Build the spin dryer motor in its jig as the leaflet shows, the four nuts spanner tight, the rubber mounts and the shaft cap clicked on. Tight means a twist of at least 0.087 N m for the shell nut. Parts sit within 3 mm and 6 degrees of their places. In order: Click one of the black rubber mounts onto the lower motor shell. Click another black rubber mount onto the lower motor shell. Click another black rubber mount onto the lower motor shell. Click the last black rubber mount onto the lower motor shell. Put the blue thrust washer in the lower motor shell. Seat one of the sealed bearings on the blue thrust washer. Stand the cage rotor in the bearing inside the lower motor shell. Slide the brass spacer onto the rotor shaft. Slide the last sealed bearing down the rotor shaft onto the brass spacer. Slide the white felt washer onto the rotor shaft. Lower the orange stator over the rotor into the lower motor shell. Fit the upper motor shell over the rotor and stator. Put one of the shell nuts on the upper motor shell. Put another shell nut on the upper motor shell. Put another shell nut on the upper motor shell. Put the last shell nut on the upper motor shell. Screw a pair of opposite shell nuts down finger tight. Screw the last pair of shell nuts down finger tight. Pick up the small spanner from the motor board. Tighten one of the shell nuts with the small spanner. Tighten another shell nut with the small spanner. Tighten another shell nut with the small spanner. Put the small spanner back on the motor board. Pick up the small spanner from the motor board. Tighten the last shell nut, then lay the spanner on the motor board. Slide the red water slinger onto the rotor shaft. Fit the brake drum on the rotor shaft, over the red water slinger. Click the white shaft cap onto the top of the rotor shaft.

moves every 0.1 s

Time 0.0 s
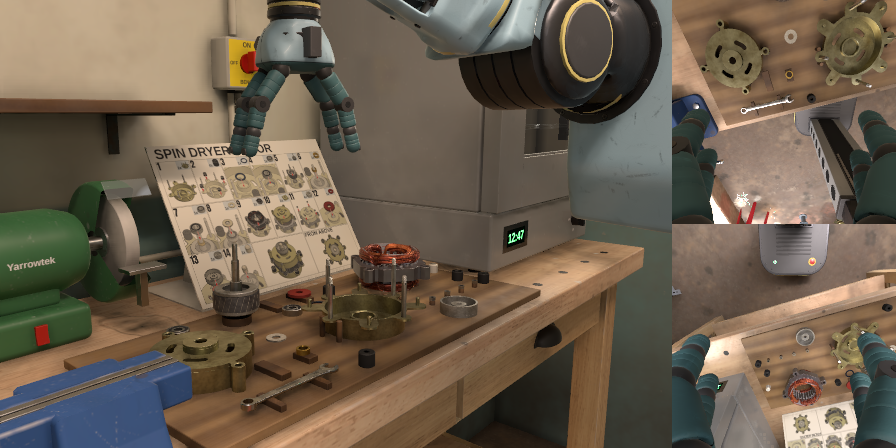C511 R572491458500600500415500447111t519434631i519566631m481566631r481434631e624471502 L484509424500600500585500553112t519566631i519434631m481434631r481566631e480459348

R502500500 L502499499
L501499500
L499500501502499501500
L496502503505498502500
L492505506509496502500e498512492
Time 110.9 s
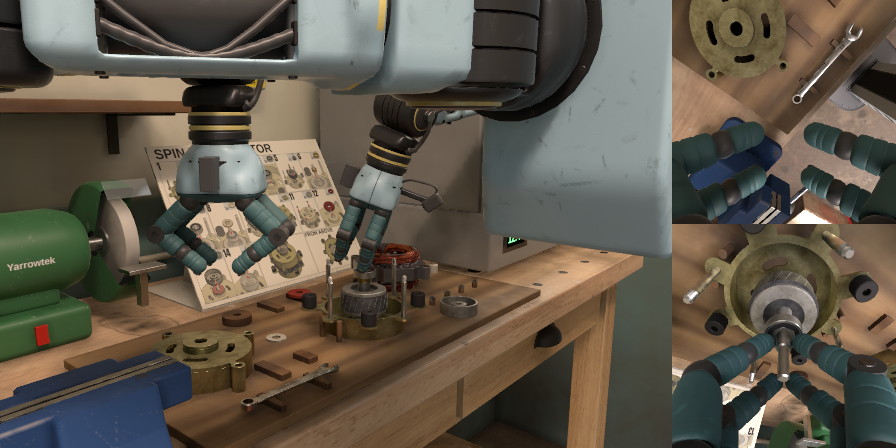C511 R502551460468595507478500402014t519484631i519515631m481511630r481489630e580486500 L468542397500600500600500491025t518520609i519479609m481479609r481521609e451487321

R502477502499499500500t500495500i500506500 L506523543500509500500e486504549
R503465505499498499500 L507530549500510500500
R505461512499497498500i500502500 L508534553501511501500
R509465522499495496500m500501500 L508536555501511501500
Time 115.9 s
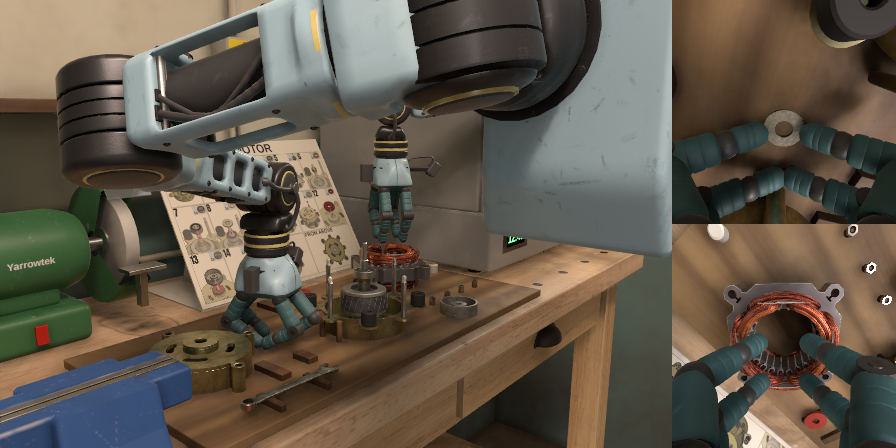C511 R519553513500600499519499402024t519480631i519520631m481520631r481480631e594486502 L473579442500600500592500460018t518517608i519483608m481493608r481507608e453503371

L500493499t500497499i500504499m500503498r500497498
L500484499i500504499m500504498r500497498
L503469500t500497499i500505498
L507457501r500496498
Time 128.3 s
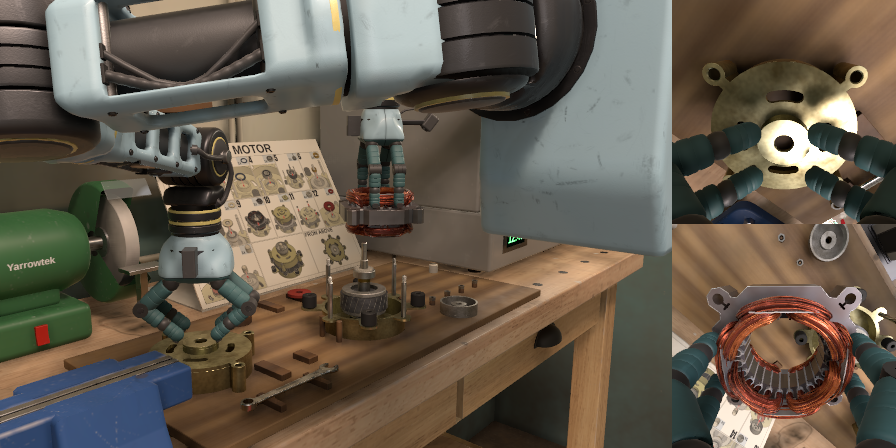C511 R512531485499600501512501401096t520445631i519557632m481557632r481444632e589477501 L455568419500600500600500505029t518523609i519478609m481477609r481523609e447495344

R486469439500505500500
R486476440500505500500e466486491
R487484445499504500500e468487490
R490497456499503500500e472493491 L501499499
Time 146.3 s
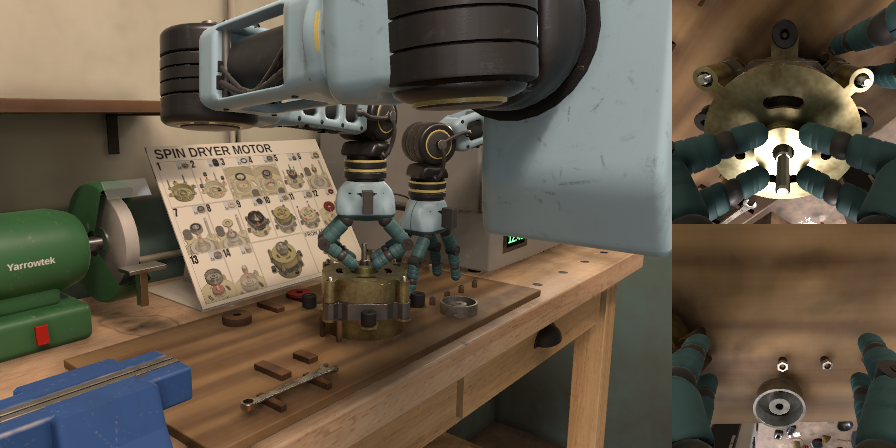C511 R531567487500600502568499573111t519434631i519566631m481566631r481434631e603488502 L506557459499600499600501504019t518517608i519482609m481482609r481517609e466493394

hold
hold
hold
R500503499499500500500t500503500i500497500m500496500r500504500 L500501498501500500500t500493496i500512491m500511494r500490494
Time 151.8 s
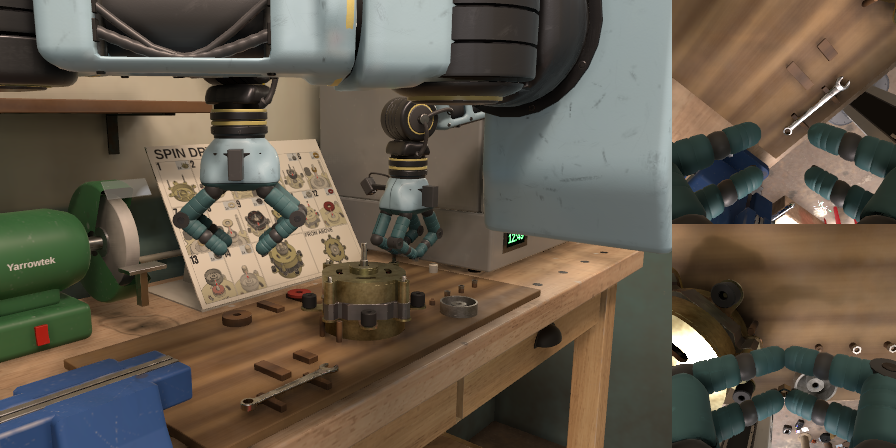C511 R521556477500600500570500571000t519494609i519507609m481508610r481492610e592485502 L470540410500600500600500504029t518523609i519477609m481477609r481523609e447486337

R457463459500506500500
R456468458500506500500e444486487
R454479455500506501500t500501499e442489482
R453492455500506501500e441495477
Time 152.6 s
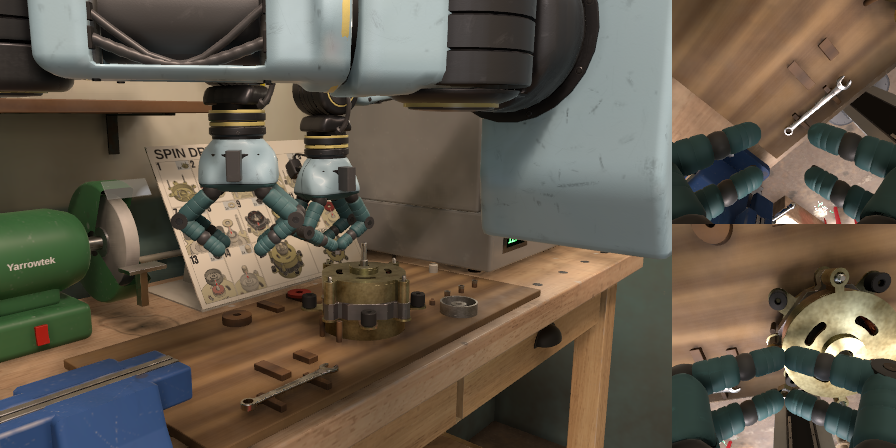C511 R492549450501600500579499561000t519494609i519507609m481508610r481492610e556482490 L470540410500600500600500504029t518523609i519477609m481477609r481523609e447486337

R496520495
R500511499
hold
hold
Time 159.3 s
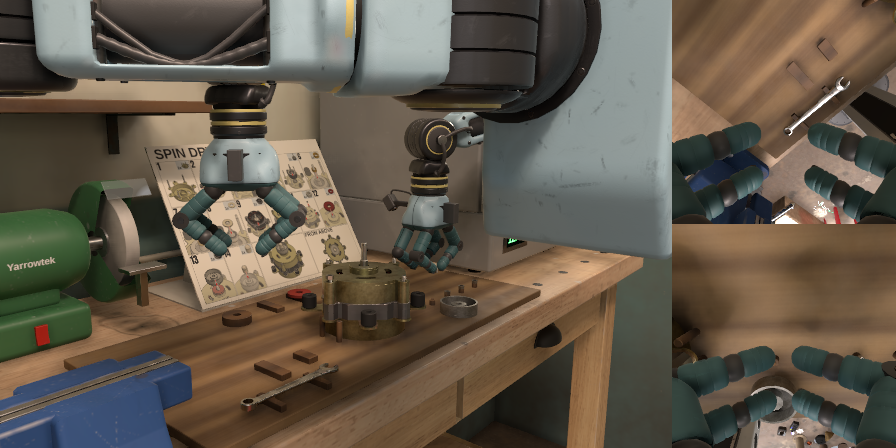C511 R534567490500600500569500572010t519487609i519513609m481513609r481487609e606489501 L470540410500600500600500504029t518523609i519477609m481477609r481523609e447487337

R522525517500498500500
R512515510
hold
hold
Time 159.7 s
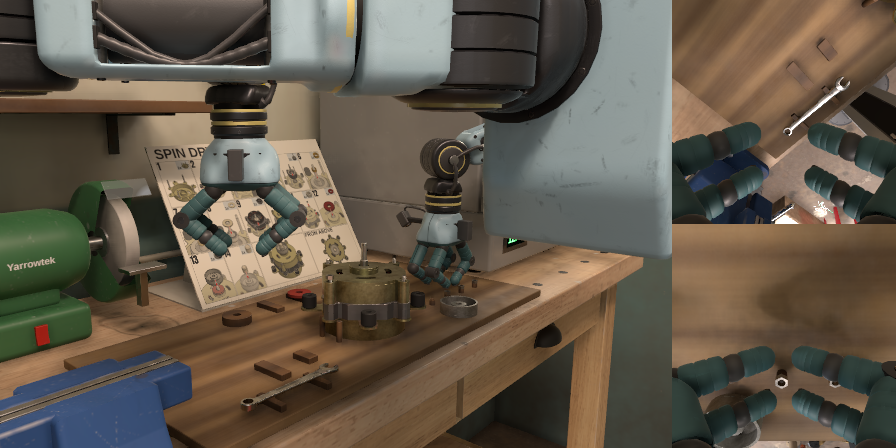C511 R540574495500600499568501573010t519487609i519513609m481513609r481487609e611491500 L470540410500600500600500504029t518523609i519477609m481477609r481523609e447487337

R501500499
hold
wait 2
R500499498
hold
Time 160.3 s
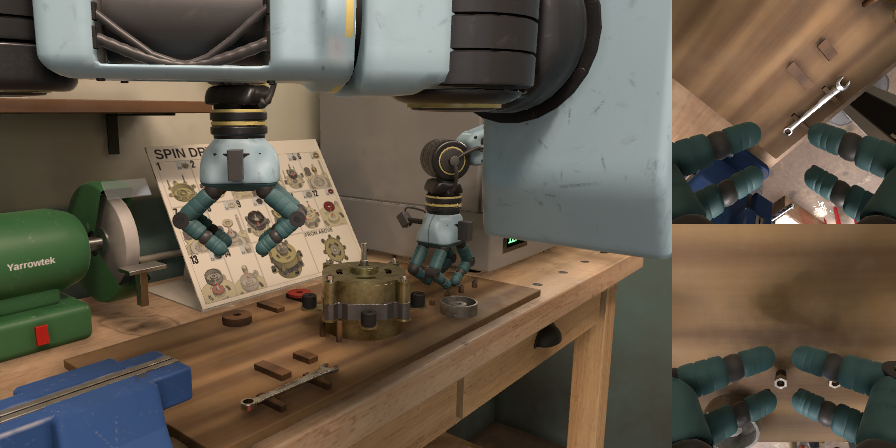C511 R540574495500600500568500573010t519487609i519513609m481513609r481487609e611491500 L470540410500600500600500504029t518523609i519477609m481477609r481523609e447487337

R499499498
hold
hold
hold
R499501500
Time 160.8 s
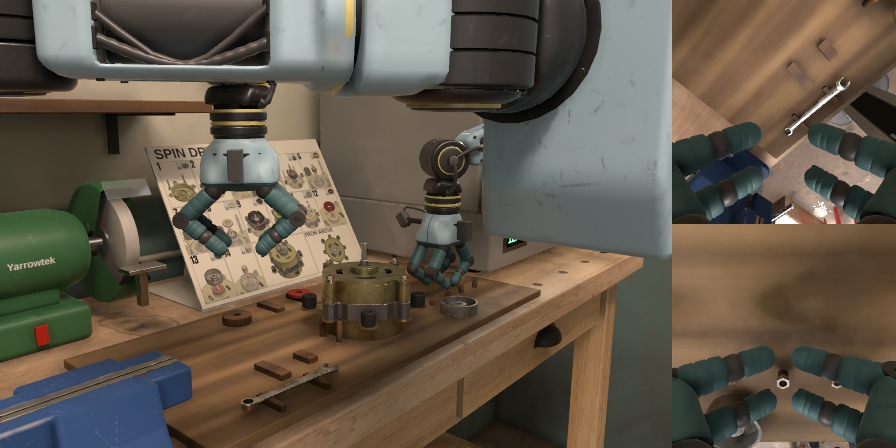C511 R539574494500600500568500573010t519487609i519513609m481513609r481487609e611491500 L470540410500600500600500504029t518523609i519477609m481477609r481523609e447487337

R498503500501499500500
R498505500
R499507500
hold
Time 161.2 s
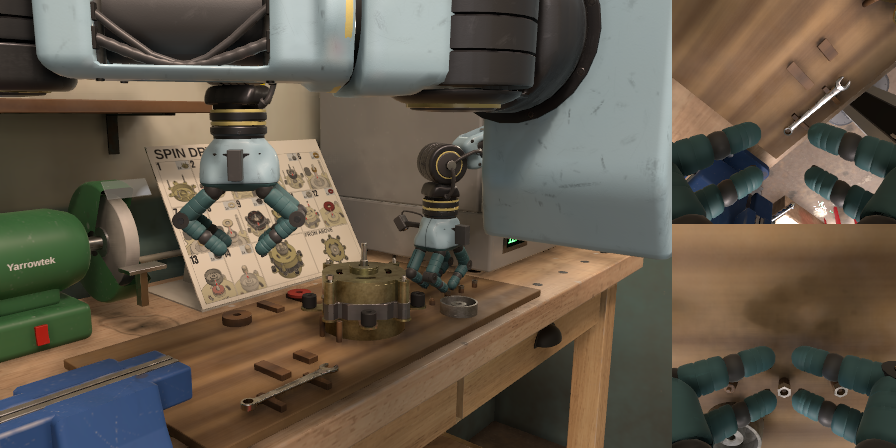C511 R539576495500600500567500574010t519487609i519513609m481513609r481487609e609492500 L470540410500600500600500504029t518523609i519477609m481477609r481523609e447487337

R501502499500500500500
R501500499
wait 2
R500499499t500505500i500495500m500495500r500505500
R500498499
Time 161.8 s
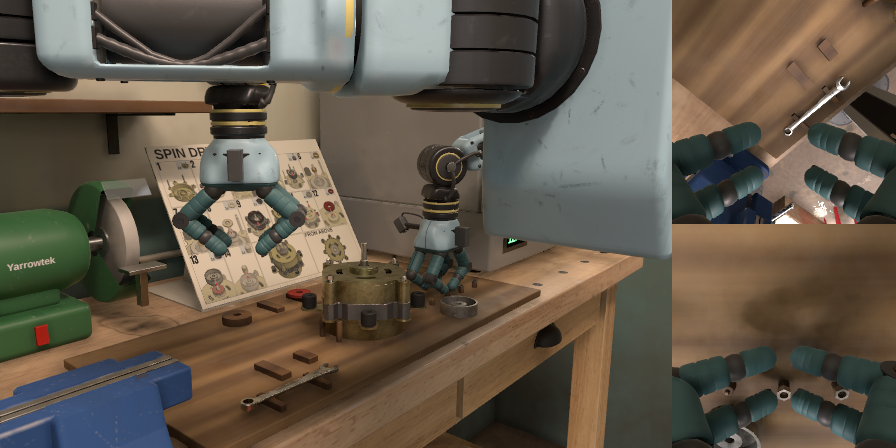C511 R539577495500600500567500574005t519489609i519511609m481512609r481489609e609492500 L470540410500600500600500504029t518523609i519477609m481477609r481523609e447487337

R500499499t500505500i500495500m500495500r500505500
R501500499t500505500i500495500m500495500r500505500
Rt500501500i500499500m500499500r500501500
Rt500502498i500497498m500497498r500503498
Rt500501498i500498498
Rt500503498i500496497m500495497r500505497
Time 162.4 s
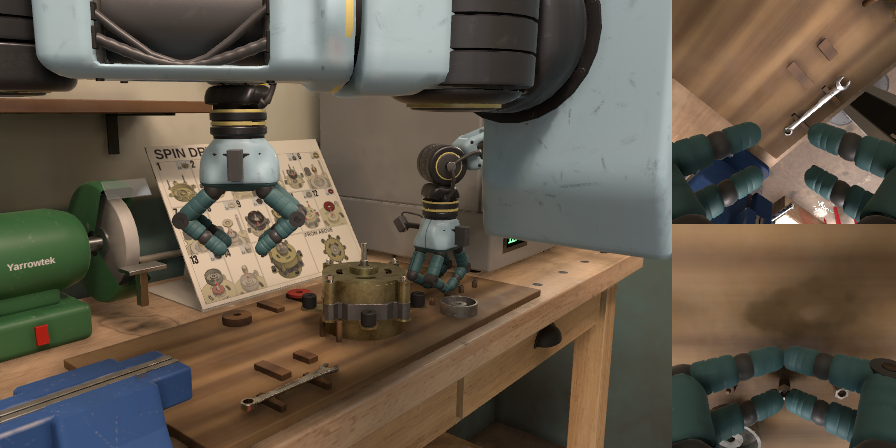C511 R539576495500600500567500574000t519494609i519506608m481508609r481492609e609492500 L470540410500600500600500504029t518523609i519477609m481477609r481523609e447487337

Rt500501500i500498499m500497498r500503498
R501499499
R500493498i500499499
R498485495499500500500t500501499
R494473487
R489465477e491489502
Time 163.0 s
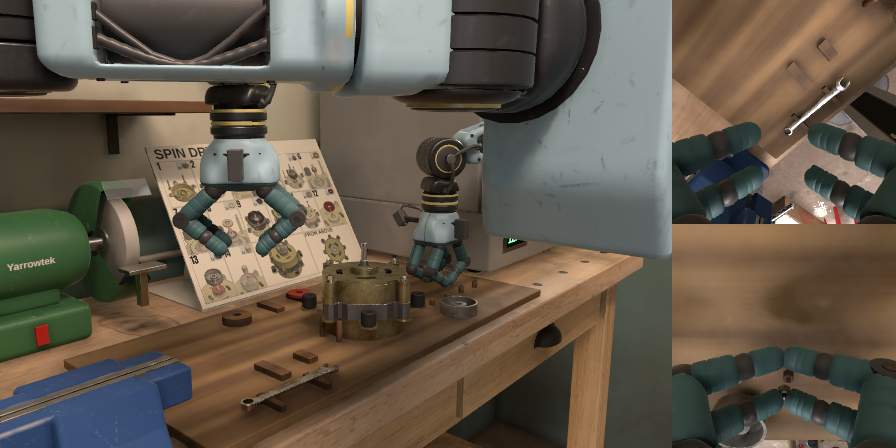C511 R538572493500600500567500574000t519494609i519507609m481508609r481492609e609491500 L470540410500600500600500504029t518523609i519477609m481477609r481523609e447487337

R481463464e481486505
R475465454
R472468447500500500500
R471470444
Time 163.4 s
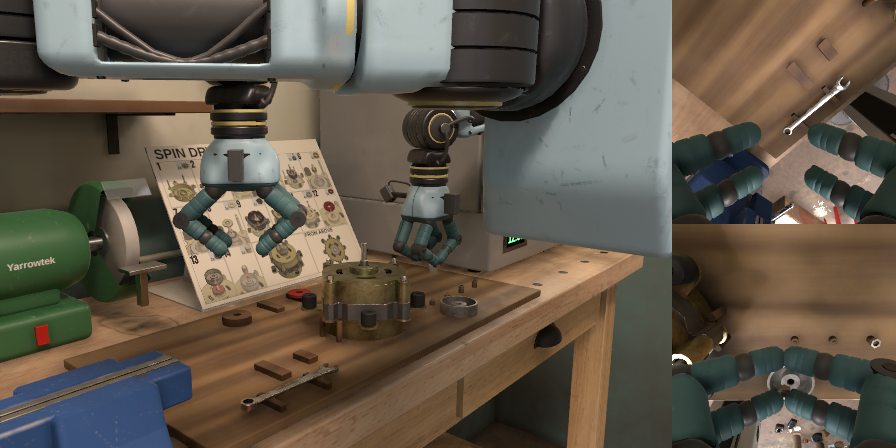C511 R530560479500600500567500574000t519494609i519507609m481508609r481492609e601486502 L470540410500600500600500504029t518523609i519477609m481477609r481523609e447486337

R471473443
R471476443
R473483448
R477491454e453494491
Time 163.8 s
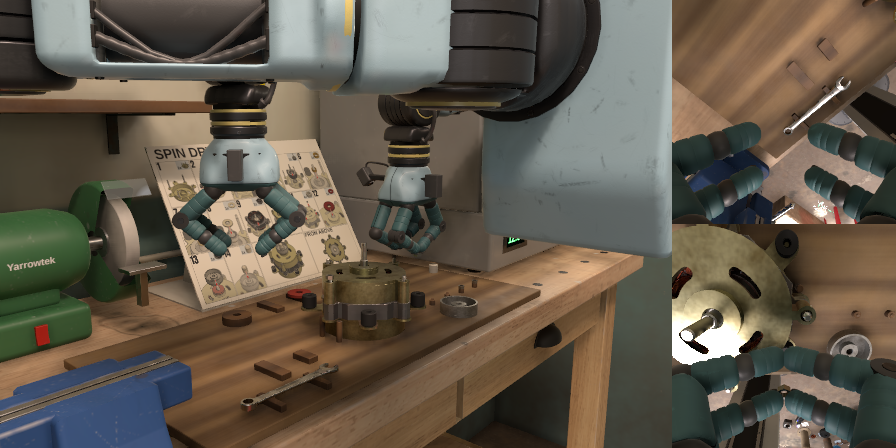C511 R520551460500600500567500574000t519494609i519507609m481508609r481492609e583484501 L470540410500600500600500504029t518523609i519477609m481477609r481523609e447486337

R483503466
R489512477
R495513488
hold
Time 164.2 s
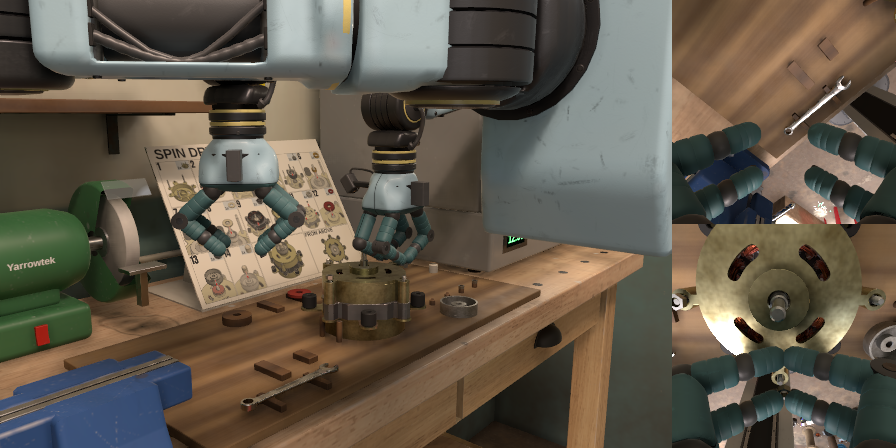C511 R515554451501600500567500574000t519494609i519507609m481508609r481492609e573484498 L470540410500600500600500504029t518523609i519477609m481477609r481523609e447486337

hold
hold
hold
hold
hold
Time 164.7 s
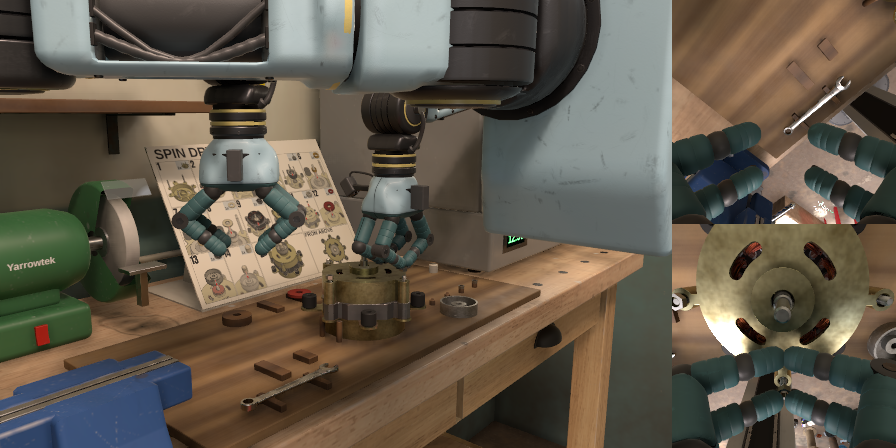C511 R515554450500600499567500574000t519494609i519507609m481508609r481492609e573484498 L470540410500600500600500504029t518523609i519477609m481477609r481523609e447486337

R502500500
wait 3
R501499500
hold
hold
R501500499
R501501498501500500500
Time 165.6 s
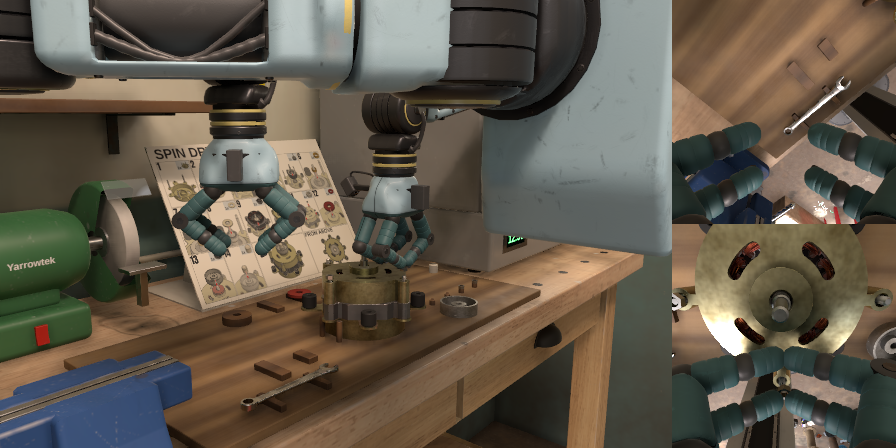C511 R515554451500600499567500574000t519494609i519507609m481508609r481492609e573484498 L470540410500600500600500504029t518523609i519477609m481477609r481523609e447486337

R501503498
R501505498
R501506499
R501506499
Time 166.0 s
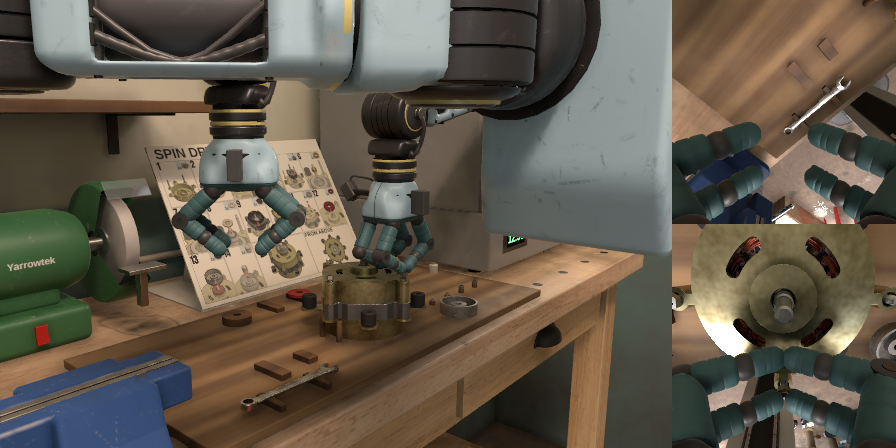C511 R515556450500600500567500574000t519494609i519507609m481508609r481492609e572485498 L470540410500600500600500504029t518523609i519477609m481477609r481523609e447486337

hold
hold
R501500500
R501498500t500498500i500501500m500499499r500501499
R502493501t500492501i500507501m500506500r500494500
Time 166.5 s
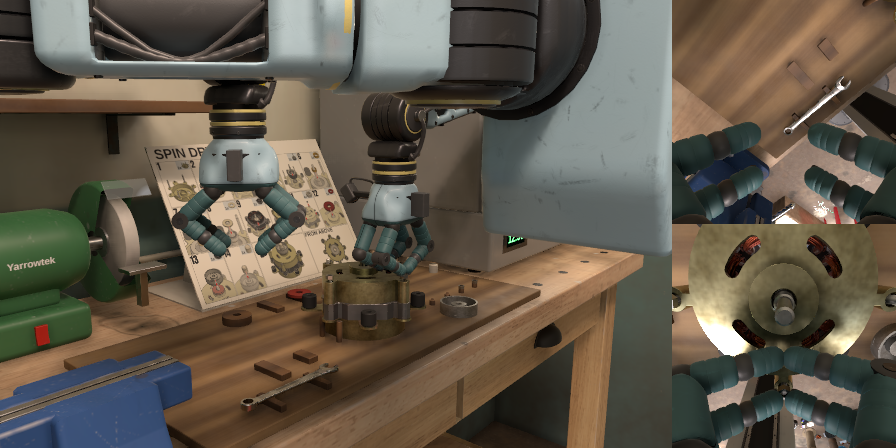C511 R515557450500600500567500574000t519492609i519507609m481508609r481491609e572485498 L470540410500600500600500504029t518523609i519477609m481477609r481523609e447486337

R503487504t500488500i500513500m500512500r500489500
R508483511t500488500i500513500m500513500r500488500
R514484520t500492500m500509500
R521493532
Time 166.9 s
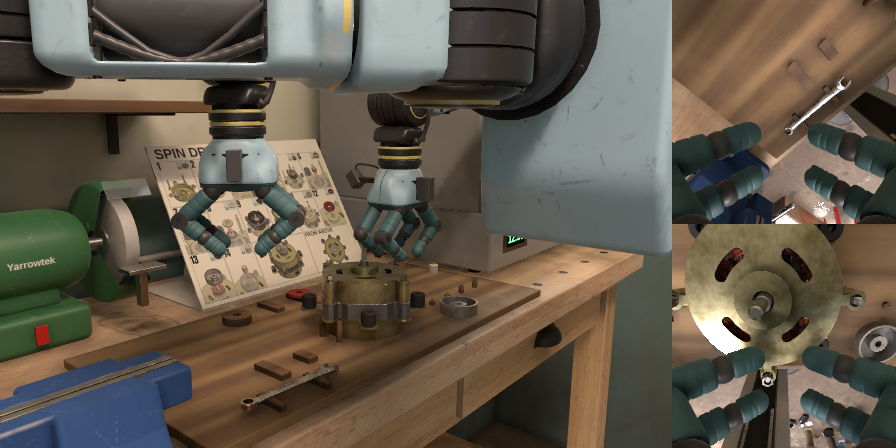C511 R518551455500600500567500574024t519480609i519520609m481520609r481480609e577483499 L470540410501600500600499504029t518523609i519477609m481477609r481523609e447486337

R527504542
R531514550
R533519553500500500500
R533523553
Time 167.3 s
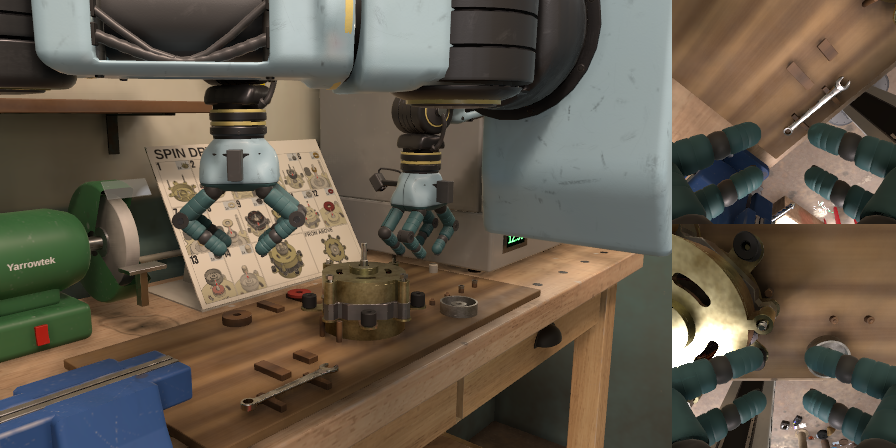C511 R528556472499600500567501574026t519479609i519521609m481521609r481479609e594485502 L470540410501600500600499504029t518523609i519477609m481477609r481523609e447486337

R533526552
R532529551
R532529550
R530529548
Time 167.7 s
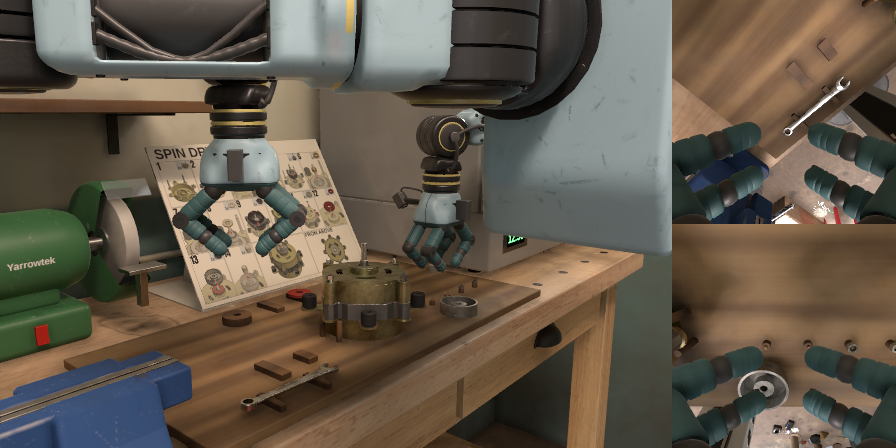C511 R538566490499600499567501574026t519479609i519521609m481521609r481479609e610489500 L470540410500600500600500504029t518523609i519477609m481477609r481523609e447486337

R528527545
R524523537
R518517528
R511509516
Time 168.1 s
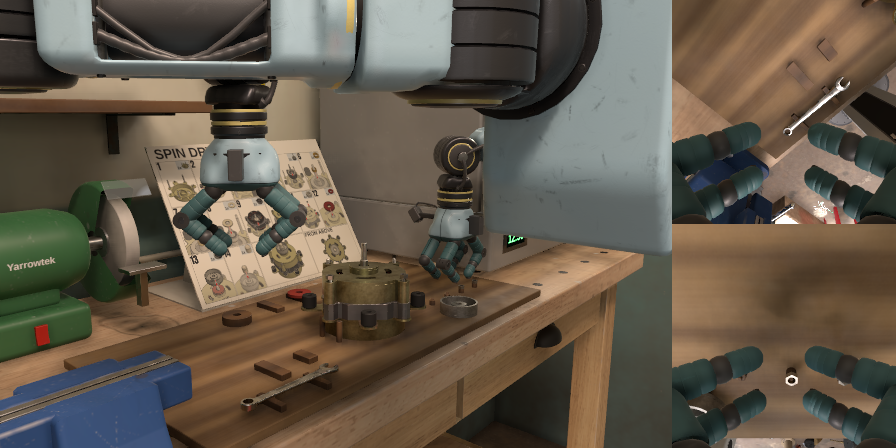C511 R546574502500600500567501574026t519479609i519521609m481521609r481479609e617491498 L470540410500600500600500504029t518523609i519477609m481477609r481523609e447486337

hold
hold
hold
R500500499
Rt500505500i500495500m500495500r500505500
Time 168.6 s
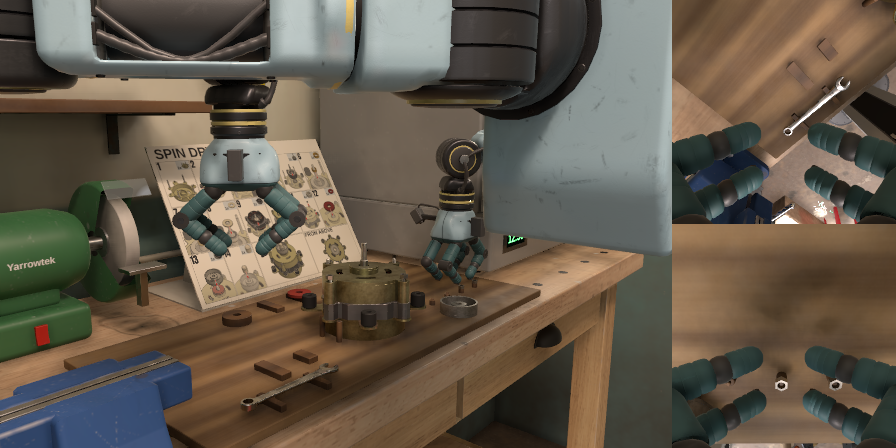C511 R547574503500600500567500574026t519479609i519521609m481521609r481479609e618491498 L470540410500600500600500504029t518523609i519477609m481477609r481523609e447486337

R499502499e495498502
R498504498t500505500i500495500m500495500r500505500e492497503
R498505498t500505500i500495500m500495500r500505500e491498503
R499505499t500505500i500495500m500495500r500505500e493500502
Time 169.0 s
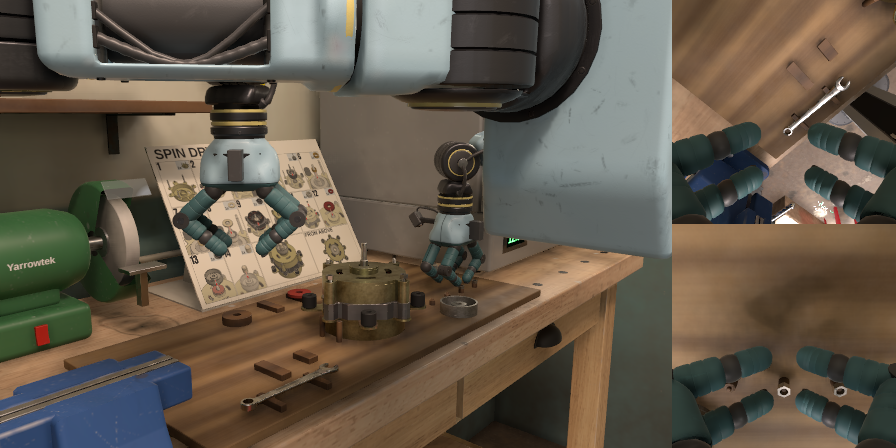C511 R546576503500600500567500574013t519486609i519515609m481515609r481485609e617490498 L470540410500600500600500504029t518523609i519477609m481477609r481523609e447486337

R500503499t500505500i500495500m500495500r500505500e496501501
Rt500505500i500495500m500495500r500505500e499502500
Rt500505500i500495500m500495500r500505500
Rt500505500i500495500m500495500r500505500
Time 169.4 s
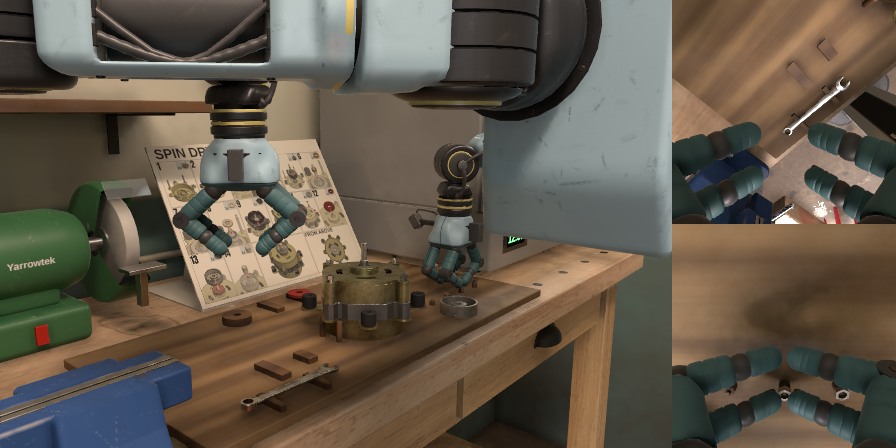C511 R546576503500600500567500574001t519492609i519509609m481510609r481491609e616491498 L470540410500600500600500504029t518523609i519477609m481477609r481523609e447486337

Rt500505500i500495500m500495500r500505500
Rt500502500i500497500m500499500r500501500
Rt500501498i500498498m500497498r500503498
Rr500502498
Rt500502498i500497498m500496498r500504498
R500500499
R499493498500500499500i500498499
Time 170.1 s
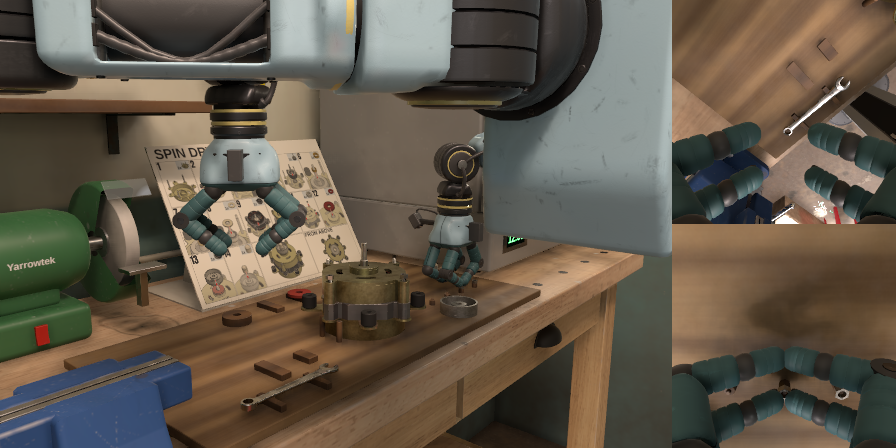C511 R546576503500600500567500574000t519494608i519507609m481509609r481492609e616491498 L470540410500600500600500504029t518523609i519477609m481477609r481523609e447486337

R496485497
R486475492
R474469487
R460470480
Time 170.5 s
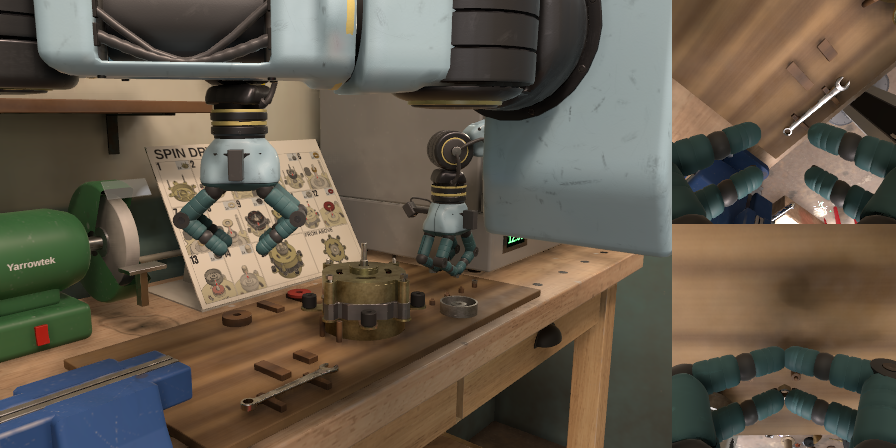C511 R542570501500600500567500574000t519494609i519507609m481508610r481492610e614489499 L470540410500600500600500504029t518523609i519477609m481477609r481523609e447486337

R449474474
R443477471e444492508 Le501500501
R441478470t500501500e440491504
R441477469i500499499e441492500
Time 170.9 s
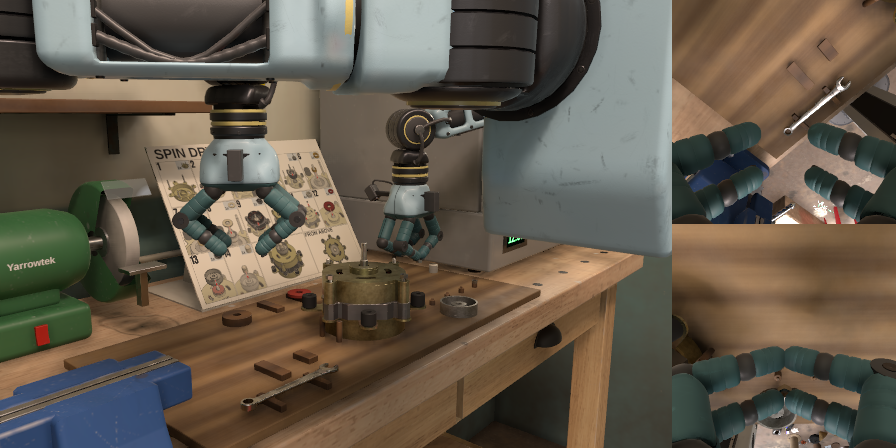C511 R523561492501600500567499574000t519494609i519507609m481508610r481492610e596487502 L470540410500600500600500504029t518523609i519477609m481477609r481523609e447486337

R441477469e441492495
R442478469t500501499e440492490
R442479470
R447483473
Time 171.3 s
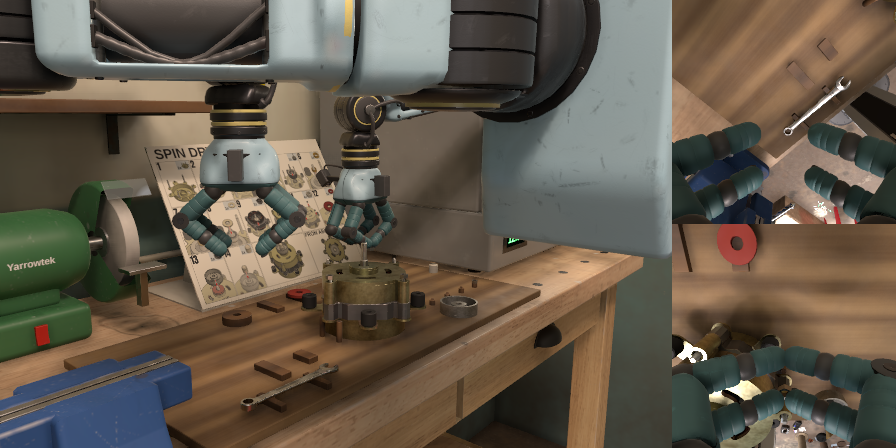C511 R503554482502600500567499574000t519494609i519507609m481508610r481492610e575484499 L470540410500600500600500504029t518523609i519477609m481477609r481523609e447486337

R454490476
R468503482
R479512489
R490513495
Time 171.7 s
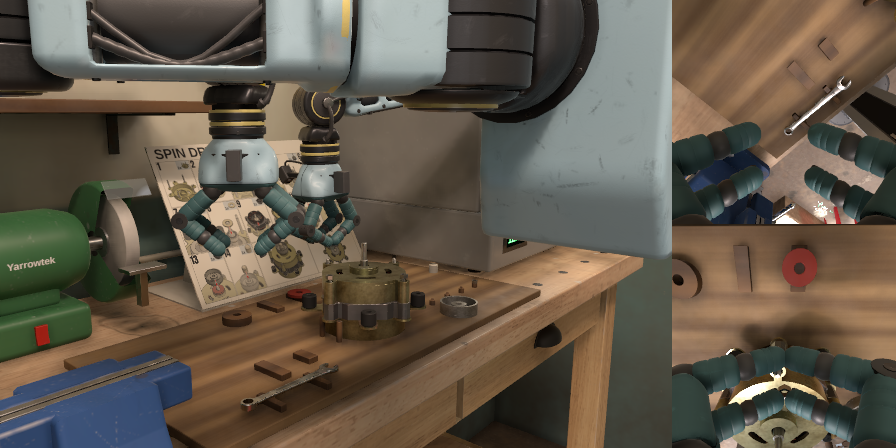C511 R489553475502600500567499574000t519494609i519507609m481508610r481492610e562484494 L470540410500600500600500504029t518523609i519477609m481477609r481523609e447486337

hold
hold
hold
hold
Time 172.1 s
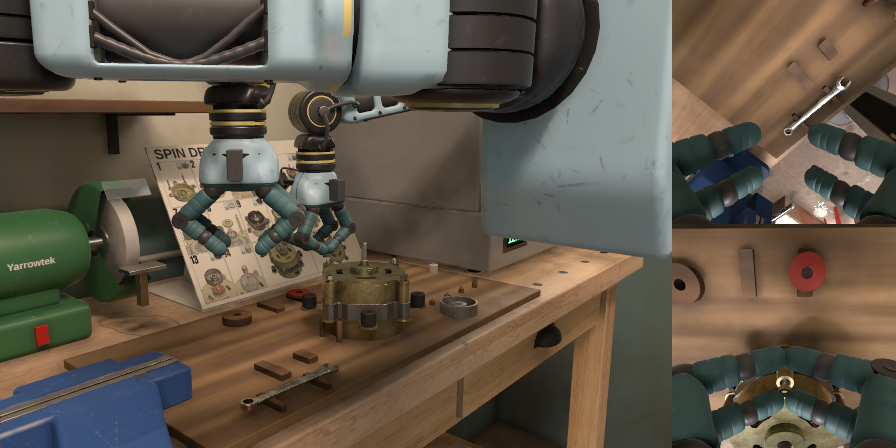C511 R488555474501600500567499574000t519494609i519507609m481508610r481492610e561486493 L470540410500600500600500504029t518523609i519477609m481477609r481523609e447486337

hold
hold
R502499499
R503499499500500501500
R504500499
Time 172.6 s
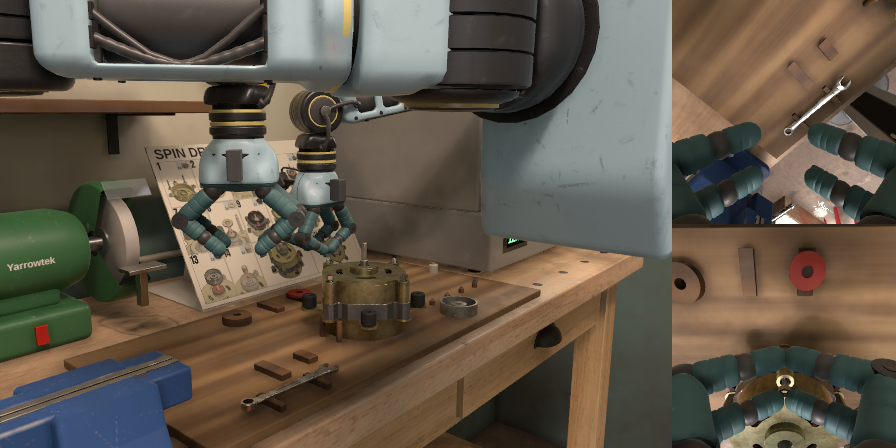C511 R489555474500600500567500574000t519494609i519507609m481508610r481492610e561485493 L470540410500600500600500504029t518523609i519477609m481477609r481523609e447486337

R503502499
R503504499500500501500
R502505499
R501504500
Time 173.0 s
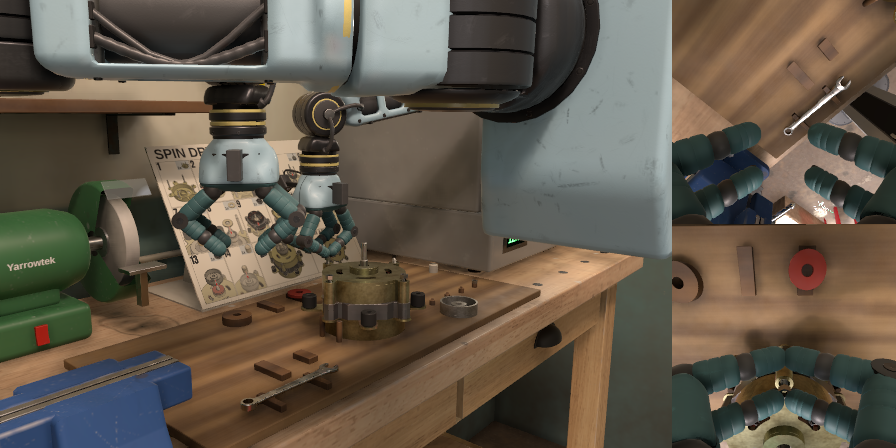C511 R489556474499600500567500574000t519494609i519507609m481508610r481492610e562486494 L470540410500600500600500504029t518523609i519477609m481477609r481523609e447486337

R501503500
hold
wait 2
R501500500t500499500i500500499m500498498r500502498
R501499500500500499500t500493500i500506500m500504499r500496499
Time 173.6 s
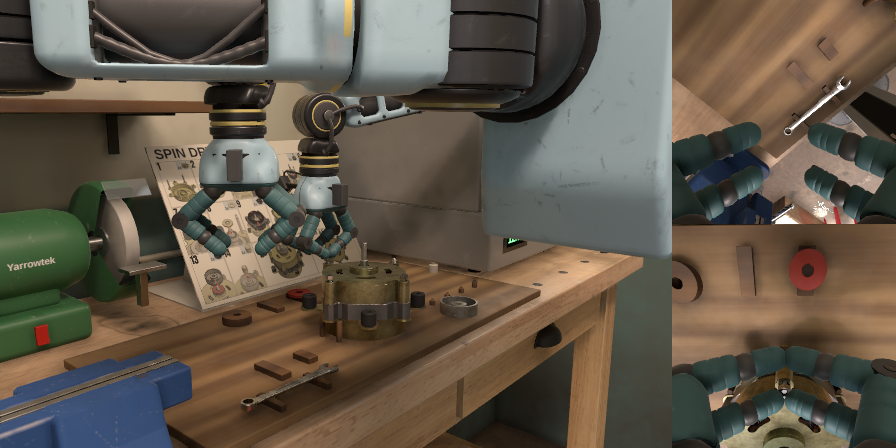C511 R489557474499600500567501574000t519494609i519507609m481508610r481492610e562486494 L470540410500600500600500504029t518523609i519477609m481477609r481523609e447486337

R503493500t500488500i500512500m500511499r500489499
R505487502t500486500i500513501m500513500r500487500
R513484506r500490500
R522486511i500505500
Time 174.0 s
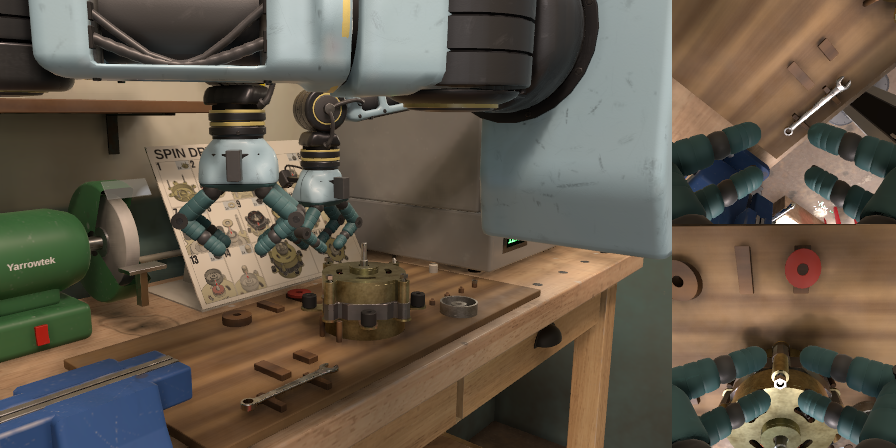C511 R490553475500600500567500574023t519480609i519519609m481519609r481481609e563485494 L470540410501600500600499504029t518523609i519477609m481477609r481523609e447486337

R534496518
R544506524
R552515529
R556519530
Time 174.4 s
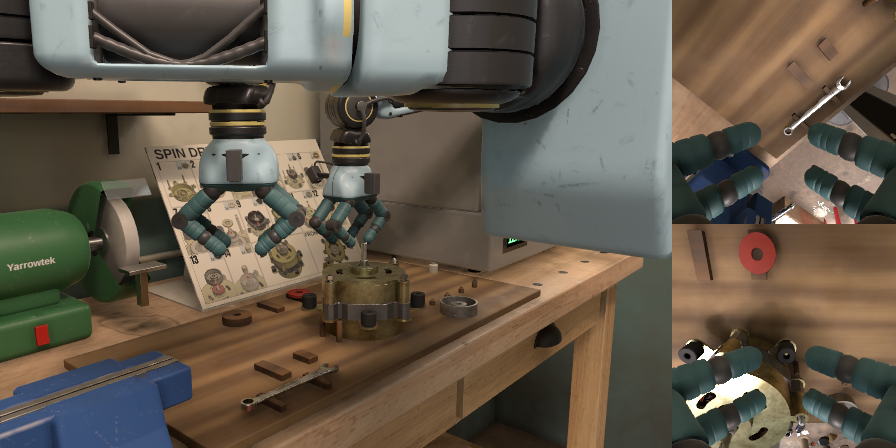C511 R503554483499600500567500574027t519478609i519521609m481521609r481479609e577485500 L470540410501600500600499504029t518523609i519477609m481477609r481523609e447486337

R558521531
R558521530e554505504
R557520531e553504501
R557520531e552504497
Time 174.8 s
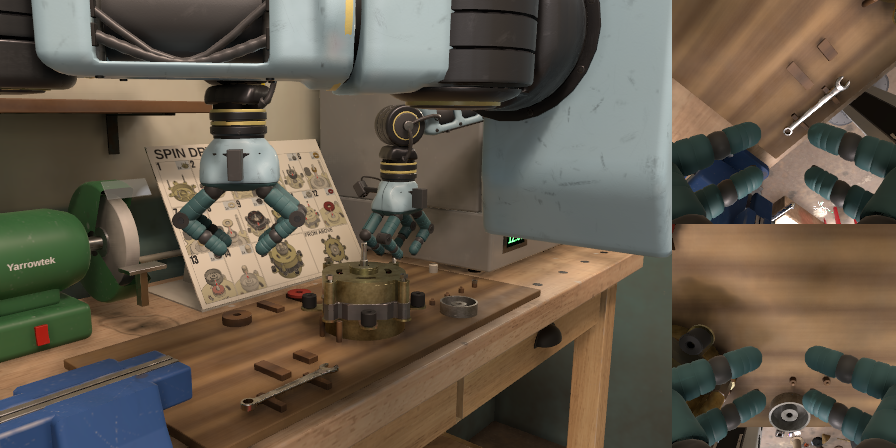C511 R523561494499600500567500574027t519478609i519521609m481521609r481479609e597487502 L470540410501600500600499504029t518523609i519477609m481477609r481523609e447486337

R557520530
R556520530
R554520529
R551520527
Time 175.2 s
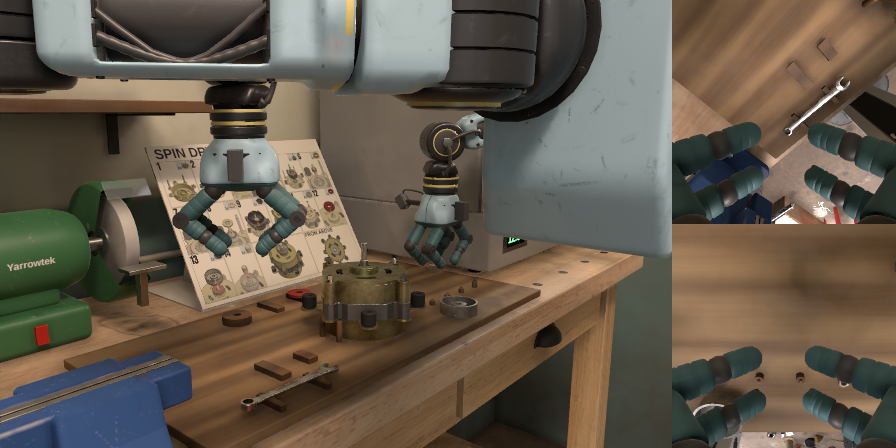C511 R542568504500600500567501574027t519478609i519521609m481521609r481479609e615489499 L470540410500600500600500504029t518523609i519477609m481477609r481523609e447486337

R542518522
R531514516
R518508509
R508503504
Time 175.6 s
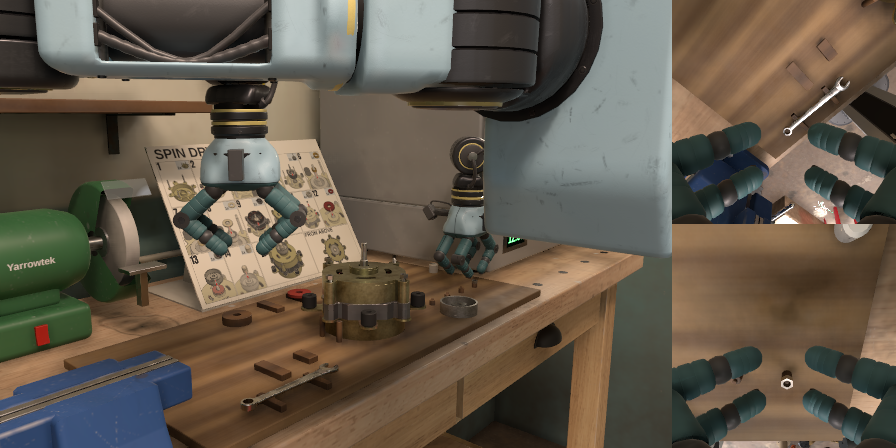C511 R554574511500600500567500574027t519478609i519521609m481521609r481479609e623490496 L470540410500600500600500504029t518523609i519477609m481477609r481523609e447486337

hold
R501500499
hold
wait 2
R500499498
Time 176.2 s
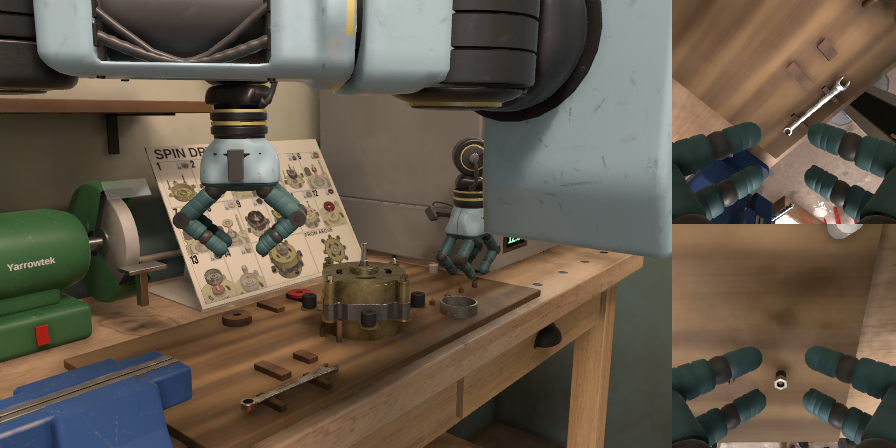C511 R555574511500600500567500574027t519478609i519521609m481521609r481479609e624490495 L470540410500600500600500504029t518523609i519477609m481477609r481523609e447486337

hold
hold
hold
R498501499500501500500t500505500i500495500m500495500r500505500
R497503499
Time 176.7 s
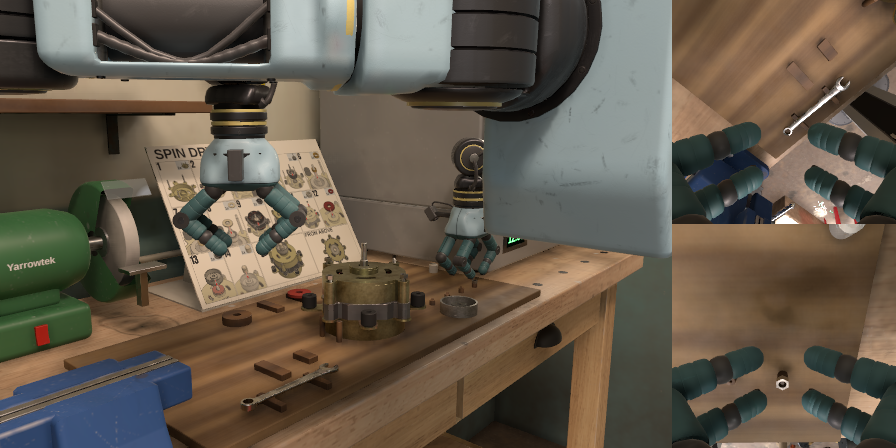C511 R554574511500600500568500574022t519481609i519520609m481520609r481481609e624490496 L470540410500600500600500504029t518523609i519477609m481477609r481523609e447486337

R497505499t500505500i500495500m500495500r500505500
R498506499t500505500i500495500m500495500r500505500
Rt500505500i500495500m500495500r500505500
R501502500t500505500i500495500m500495500r500505500
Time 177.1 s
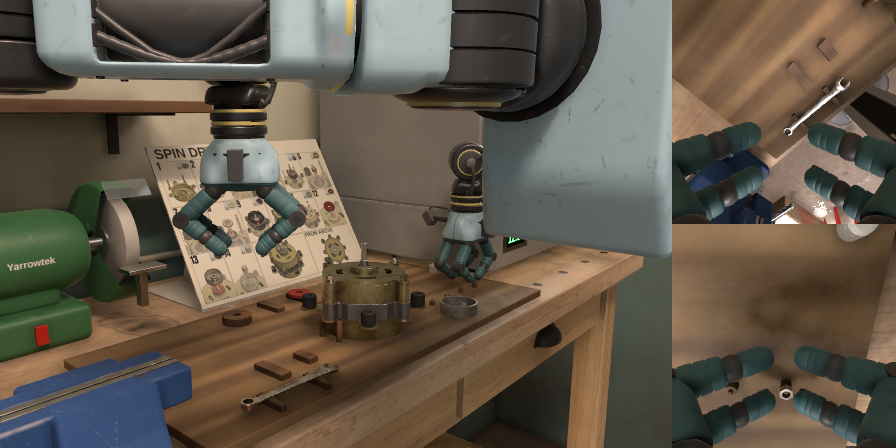C511 R553576511500600500568500573010t519487609i519514609m481514609r481487609e622491496 L470540410500600500600500504029t518523609i519477609m481477609r481523609e447486337

Rt500505500i500495500m500495500r500505500
Rt500505500i500495500m500495500r500505500
Rt500505500i500495500m500495500r500505500
Rt500505500i500495500m500495500r500505500
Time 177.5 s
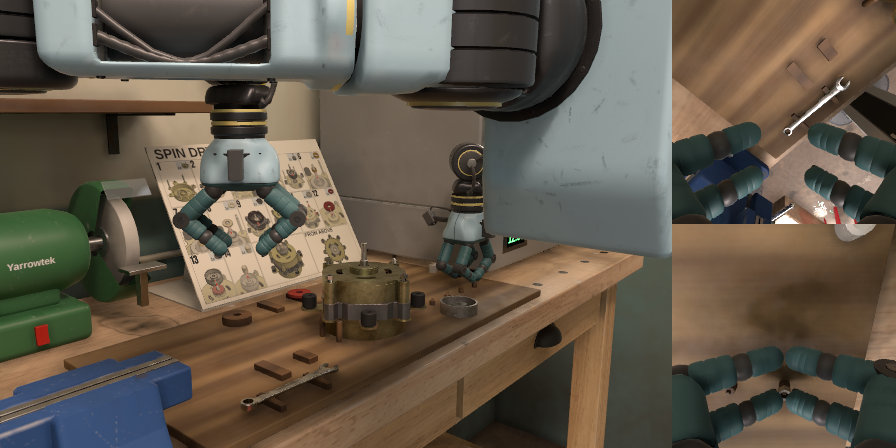C511 R554576511500600500568500573000t519493609i519508609m481509609r481492609e622491496 L470540410500600500600500504029t518523609i519477609m481477609r481523609e447486337

Rt500502500i500497500m500499500r500501500
Rt500501499i500498498m500497498r500503498
hold
R500499498t500502499i500497498m500496498r500504498
R499493497
R497484495501501501500
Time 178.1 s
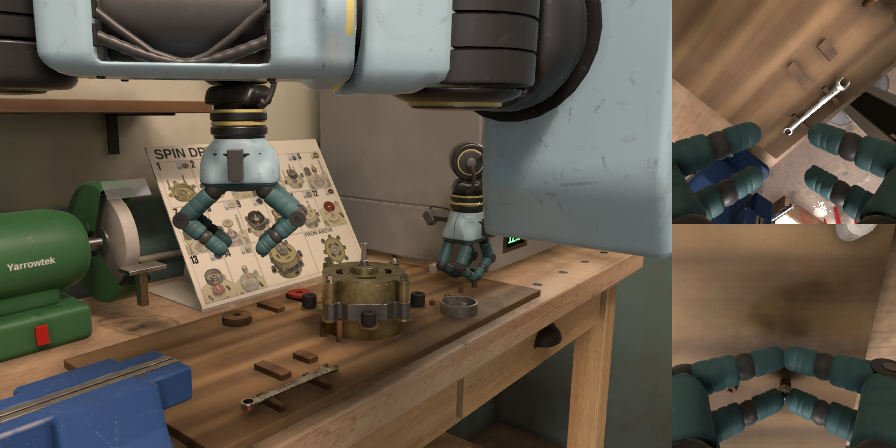C511 R554576511500600500568500573000t519494609i519507609m481508610r481492610e622491496 L470540410500600500600500504029t518523609i519477609m481477609r481523609e447486337

R489474489501503501500
R479467480501506501500t500501499
R467467469500508500500e478491510
R459470461500511500500e466491513
